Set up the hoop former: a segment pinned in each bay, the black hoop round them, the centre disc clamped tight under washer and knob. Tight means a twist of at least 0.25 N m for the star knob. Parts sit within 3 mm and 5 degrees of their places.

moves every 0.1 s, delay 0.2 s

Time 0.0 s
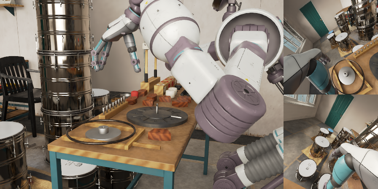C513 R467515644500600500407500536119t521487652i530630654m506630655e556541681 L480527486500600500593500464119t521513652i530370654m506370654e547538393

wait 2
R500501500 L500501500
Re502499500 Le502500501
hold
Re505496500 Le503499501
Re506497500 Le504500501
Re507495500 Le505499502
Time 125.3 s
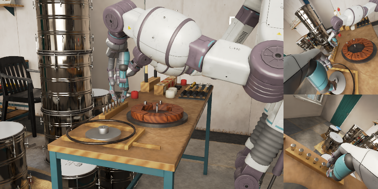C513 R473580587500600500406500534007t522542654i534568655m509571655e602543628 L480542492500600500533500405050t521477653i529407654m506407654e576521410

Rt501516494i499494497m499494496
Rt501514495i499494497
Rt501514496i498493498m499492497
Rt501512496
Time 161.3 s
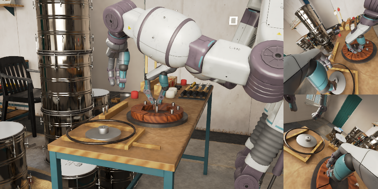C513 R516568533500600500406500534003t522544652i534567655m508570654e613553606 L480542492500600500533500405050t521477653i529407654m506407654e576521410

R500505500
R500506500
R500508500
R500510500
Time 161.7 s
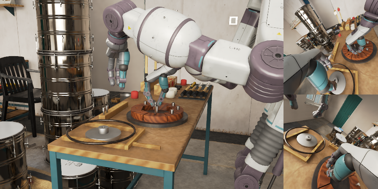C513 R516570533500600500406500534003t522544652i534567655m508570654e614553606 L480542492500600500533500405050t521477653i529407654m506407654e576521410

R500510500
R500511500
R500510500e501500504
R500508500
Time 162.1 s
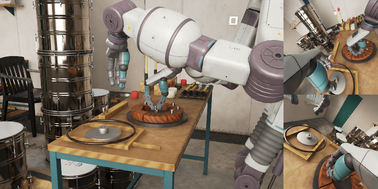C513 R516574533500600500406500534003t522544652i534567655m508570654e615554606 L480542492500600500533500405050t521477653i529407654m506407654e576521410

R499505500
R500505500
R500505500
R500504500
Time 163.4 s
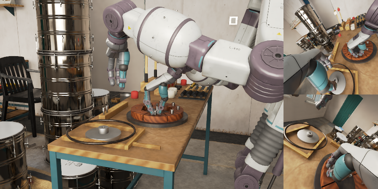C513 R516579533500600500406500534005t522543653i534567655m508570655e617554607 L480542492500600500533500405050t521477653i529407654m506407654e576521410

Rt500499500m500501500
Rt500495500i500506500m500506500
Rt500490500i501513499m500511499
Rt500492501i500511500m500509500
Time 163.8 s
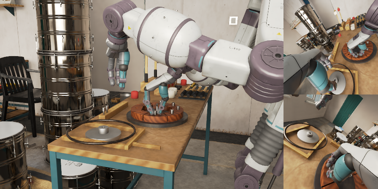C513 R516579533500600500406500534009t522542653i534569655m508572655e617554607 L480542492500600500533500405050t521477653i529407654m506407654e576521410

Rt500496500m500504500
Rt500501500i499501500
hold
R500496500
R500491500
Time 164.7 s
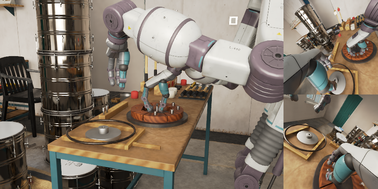C513 R515575533500600500406500534025t522535653i533580654m508581654e616554607 L481542492500600500533500405050t521477653i529407654m506407654e576521410

R463495515500497500500e475489508
R460497517500497500500e476489509
R461500517500497500500e478489508
R461501516499497500500e479489507
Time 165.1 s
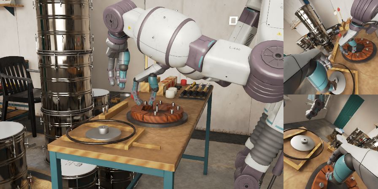C513 R503570538500600500405500530025t521535653i533580654m509581654e607550609 L480542492500600500533500405050t521477653i529407654m506407654e576521410

R460500516499497501500e479489507
R460499517500497501500e479488506
R461500517500497501500e479488506
R461499516500497501500e479487505
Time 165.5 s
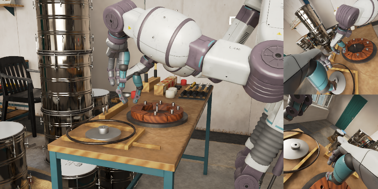C513 R486570545501600500403501526025t521535653i533580654m509581654e598545611 L481542492500600500533500405050t521477653i529407654m506407654e576520410

R461503516499497501500e480487505
R461506516499497501500
R468512514500497501500
R478518509
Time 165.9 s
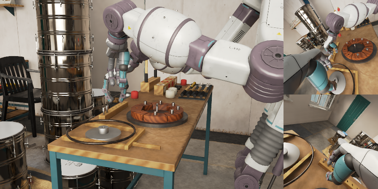C513 R470571552501600500402501522025t521535653i533580654m509581654e588540613 L480542492500600500533500405050t521477653i529407654m506407654e576521410

R489521505
R496519502
R500513500
hold
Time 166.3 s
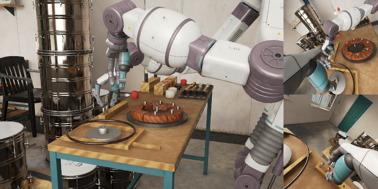C513 R462577555501600500402501520025t521535653i533580654m509581654e584537613 L480542492500600500533500405050t521477653i529407654m506407654e576521410

hold
R500501500
Rt500502500i500498500m500497500
Rt500504500i500496500m500495500
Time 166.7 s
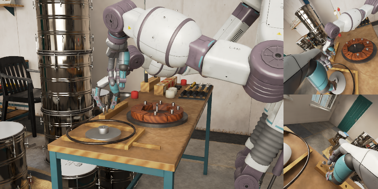C513 R462580555500600500402500520025t521535653i533580654m509581654e585538612 L480542492500600500533500405050t521477653i529407654m506407654e576520410

hold
Rt500503500i500496500m500495500
Rt500503500i500496500m500495500
Ri500496500m500495500
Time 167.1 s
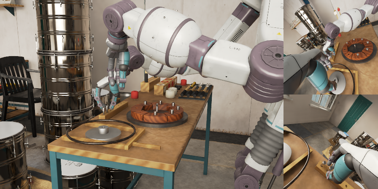C513 R462580555500600500402500520017t522539653i533576654m509576654e585538612 L480542492500600500533500405050t521477653i529407654m506407654e576521410

Rt500503500i500496500m500495500
Rt500503500i500496500m500495500
Rt500503500i500496500m500495500
Rt500499500i500501500m500499500
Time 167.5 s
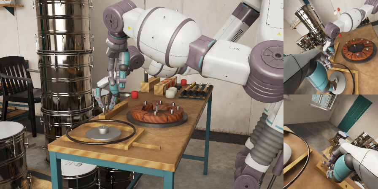C513 R462580555500600500402500520009t522541653i534572654m509570654e585538612 L480542492500600500533500405050t521477653i529407654m506407654e576521410

Rt500505498i499499499m499498498
Rt501511497i499496498m499496497
Rt501512497
Ri499494498
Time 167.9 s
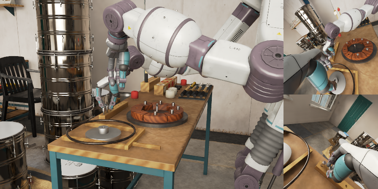C513 R462580555500600500402500520007t522542653i533571654m509568654e585538612 L480542492500600500533500405050t521477653i529407654m506407654e576521410

Ri499493498m500497499
hold
Rt500506498i499494498
hold
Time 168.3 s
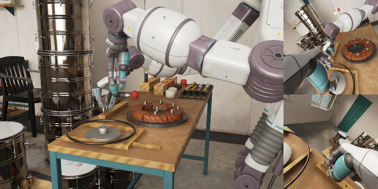C513 R462580555500600500402500520004t522545652i534571654m509567653e585538612 L480542492500600500533500405050t521477653i529407654m506407654e576521410

Rm500498499
R500498500t500508498
R500496500
R500493500
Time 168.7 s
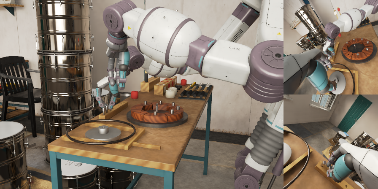C513 R462580555500600500402500520004t522544652i534571654m509566653e585538612 L480542492500600500533500405050t521477653i529407654m506407654e576521410

R500490500
R500488500
R500487500t501509497i498493498m500497499
R502484499e496497504
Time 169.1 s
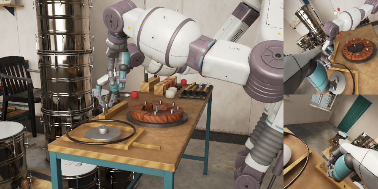C513 R462577556500600500402500520004t521544653i534571654m509567653e585538613 L480542492500600500533500405050t521477653i529407654m506407654e576521410

R506479497t501510497e496497505
R514478495
R524482492
R532488490500500499500t502512497i498492497m499496499
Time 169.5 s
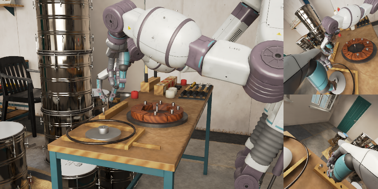C513 R463570555499600500402499520004t521544652i534571655m509567654e584537614 L480542492500600500533500405050t521477653i529407654m506407654e576521410

R536494488
R537498488i498491497
R537501488t502512496m500496498e520510503
R537501488e519509504
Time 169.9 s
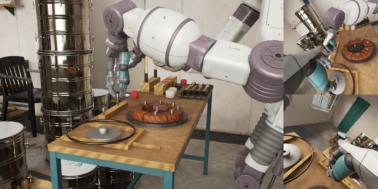C513 R477565550499600500402500520003t521544653i533571655m508566654e589540615 L480542492500600500533500405050t521477653i529407654m506407654e576521410

R536500488
R535502489
R529503491
R523507493
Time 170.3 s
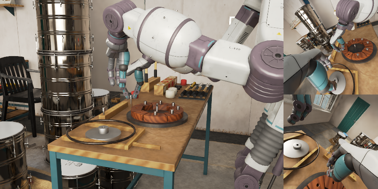C513 R492565546499600500402499520003t521544653i533571655m509566654e598545616 L480542492500600500533500405050t521477653i529407654m506407654e576521410

R516508494
R509506496
R503503498
hold
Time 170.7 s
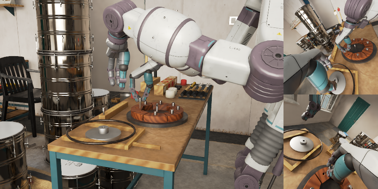C513 R501568543500600500402500520003t521544653i533571655m509566654e605548615 L481542492500600500533500405050t521477653i529407654m506407654e576521410

hold
hold
R501501500499500501500
R501503500
R501504500499500501500
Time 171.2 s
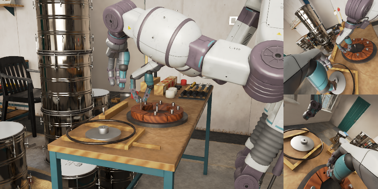C513 R501568542500600500402500520003t521544653i533571655m509566654e605548615 L480542492500600500533500405050t521477653i529407654m506407654e576521410

R500504500
R500505500
R499506500
R500508500e501500504
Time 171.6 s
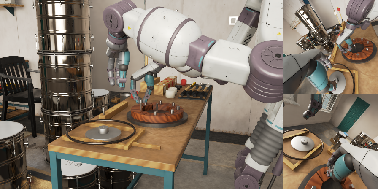C513 R501570542499600499402499520003t521544653i533571655m509566654e607549616 L480542492500600500533500405050t521477653i529407654m506407654e576521410

R500510500
R500511501
R500510501
R500509500i499490496m500497499
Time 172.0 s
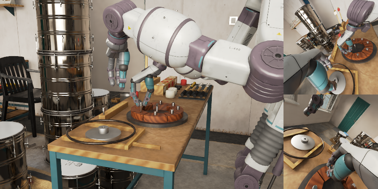C513 R501573542499600499402499520003t521544653i533571655m509566654e607549616 L480542492500600500533500405050t521477653i529407654m506407654e576521410

R499507500
R499506500
R500505500
R501505500t501508498i498493498m500499500
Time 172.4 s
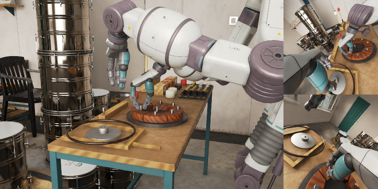C513 R501577542499600499402499520003t521544653i534570654m509566654e609549616 L480542492500600500533500405050t521477653i529407654m506407654e576521410

R500504500
hold
hold
hold
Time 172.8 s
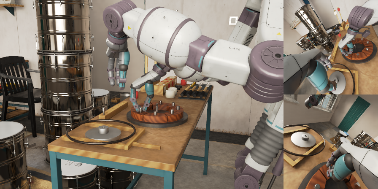C513 R501579542499600499402499520004t521544653i534570655m509566655e609550616 L480542492500600500533500405050t521477653i529407654m506407654e576521410

Rt501504499i499496499m500499500
Rt500501500i501500500m500499500
Rt500499500i500501500m500501500
hold
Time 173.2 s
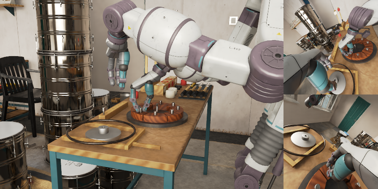C513 R501579542499600499402499520004t521544653i534570655m509566655e609550616 L480542492500600500533500405050t521477653i529407654m506407654e576521410

Rt500499500i499501500m500502500
Rt500499500i500501500m500502500
Rt500495500i500505500m500506500
Rt500491500i499509499m500513500
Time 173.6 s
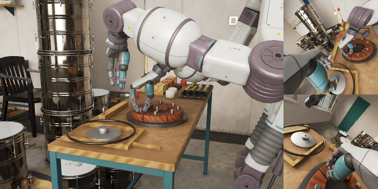C513 R501579542499600499402499520008t521542653i534572655m509568655e609550616 L480542492500600500533500405050t521477653i529407654m506407654e576521410

Rt500493500i499507500m500511500
Rt500497500
Rt500501500i500501500
hold
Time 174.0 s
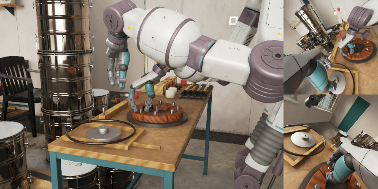C513 R501579542499600499402499520025t521534653i534580655m509580655e609550616 L480542492500600500533500405050t521477653i529407654m506407654e576521410

R500497500
R500491500501500499500
R496484500501499499500
R489479500
R478481502500497499500e477490500
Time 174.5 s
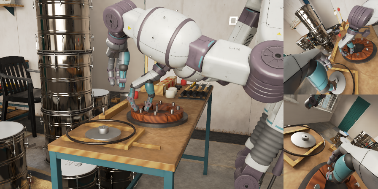C513 R501577542499600499402499520024t521536653i534580655m509580655e609550616 L480542492500600500533500405050t521477653i529407654m506407654e576521410

R467488503500496499500e471487501
R458495505500495500500e470485500
R456499505500495500500e471485498
R455499505500495501500e472485498
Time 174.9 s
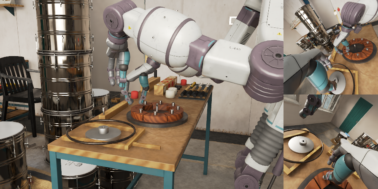C513 R495571543500600500401500517024t521536653i534580655m509580655e600546616 L481542492500600500533500405050t521477653i529407654m506407654e576521410

R456500505500495501500e473485498
R457502506499495501500e474485498
R457504505499495501500
R464511504499495501500
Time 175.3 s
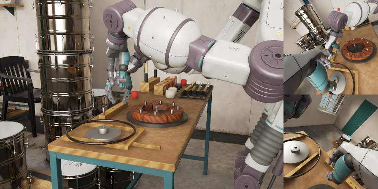C513 R474570545501600501400501509024t521536653i534580655m509580655e588539615 L481542492500600500533500405050t521477653i529407654m506407654e576521410

R476519503
R488523502
R496520501500499501500
R500513501
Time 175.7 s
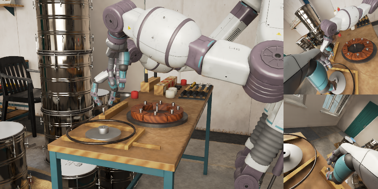C513 R460574547501600500400501503024t521536653i534580655m509580655e580534613 L480542492500600500533500405050t521477653i529407654m506407654e576521410

R501507500
R500503500
hold
Rt500504500i500497500m500496500
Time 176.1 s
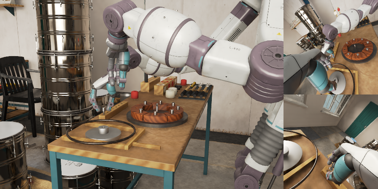C513 R459580547500600500400500502024t521536653i534580655m509580655e580535612 L480542492500600500533500405050t521477653i529407654m506407654e576521410

Rt500505500i500495500m500495500
Rt500505500i500495500m500495500
Rt500505500i500495500m500494500
Rt500504500i500495500m500495500
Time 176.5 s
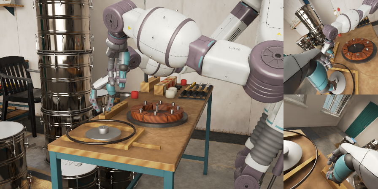C513 R459580547500600500400500502019t521539653i534578655m509577655e580535612 L480542492500600500533500405050t521477653i529407654m506407654e576521410

Rt500504500i500495500m500494500
Rt500502500i500495500m500497500
Rt500499500i500495500m500500499
Ri500494500
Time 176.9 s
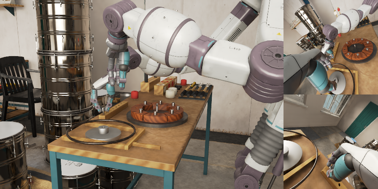C513 R459580547500600500400500502008t521543653i534572655m509572655e580535612 L480542492500600500533500405050t521477653i529407654m506407654e576521410

Rt500507498i499498499m500496498
Rt501512497i499498498m500494498
Rt501513497i499498498m499493498
Rt501511497i499496498
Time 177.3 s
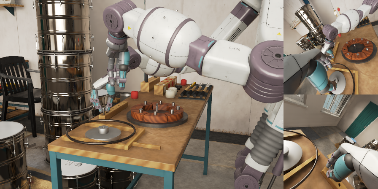C513 R459580547500600500400500502007t521542654i534567655m509571654e580535612 L480542492500600500533500405050t521477653i529407654m506407654e576521410

R500498500t501509497
R500496500
R500493500
R501491500
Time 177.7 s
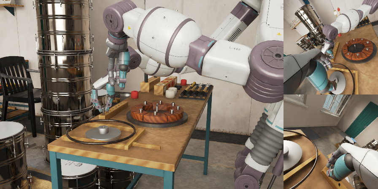C513 R459580547500600500400500502004t522544653i534568654m508570655e580535612 L480542492500600500533500405050t521477653i529407654m506407654e576521410

R501488500
R500487500
R502484500e496496504
R505480501e497496507
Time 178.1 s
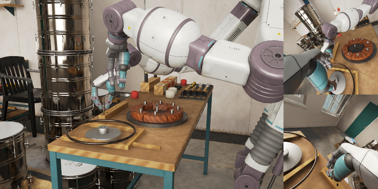C513 R459577547500600500400500502004t522544653i534568654m508570654e580535612 L480542492500600500533500405050t521477653i529407654m506407654e576521410

R512477504t499510497i499497499
R522481508
R530487511m500494497
R534493513t500512497i499496499m500493497
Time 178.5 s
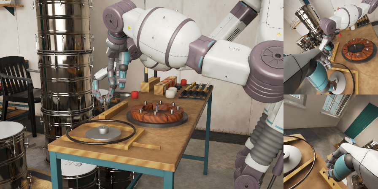C513 R461569548500600500400500502004t522544653i533568654m508570654e580534615 L480542492500600500533500405050t521477653i529407654m506407654e576521410

R535497514t500513496i499495498m500492496
R535500513
R535501513t500513496e525507519
R535501513e525506520
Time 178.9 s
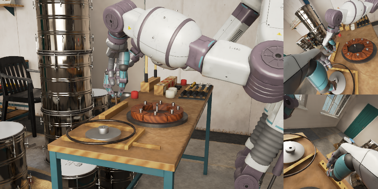C513 R474565553499600500400499502004t521545653i533568654m509570654e589538622 L481542492500600501533500405050t521477653i529407654m506407654e576521410

R532501512e524506518
R528505510e522506513
R521506508e518504510
R515507506e513503507
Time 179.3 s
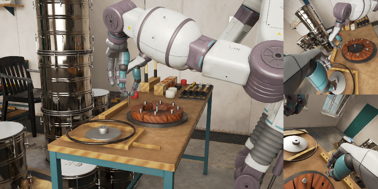C513 R489565558499600500400499502004t521545653i533568654m509570654e600541630 L480542492500600500533500405050t521477653i529407654m506407654e576521410

R509506503e508502504
hold
hold
hold
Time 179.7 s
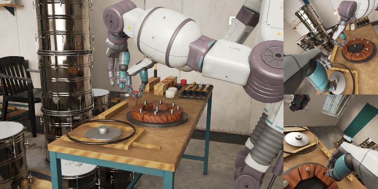C513 R496568560500600500400500502004t521545653i533568654m509570654e606543634 L481542492500600500533500405050t521477653i529407654m506407654e576521410

R500501500
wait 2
R500502499502500502500
R501504499503500503500t499513496i499496499m499491496
R501505499502500503500
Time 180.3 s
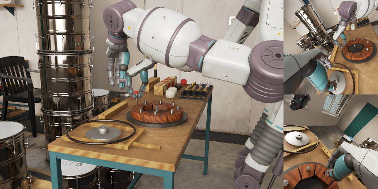C513 R496568561500600500400500502004t521545653i533568654m509570654e606543634 L480542492500600500533500405050t521477653i529407654m506407654e576521410

R500505500
R499506500
R500507501
R500508500
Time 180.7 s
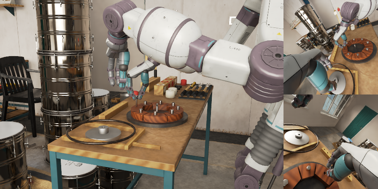C513 R496570560497600503400496502004t521545653i533568654m508570654e608543633 L480542492500600500533500405050t521477653i529407654m506407654e576521410

R500510500
R500511500
R500510501
R500509500
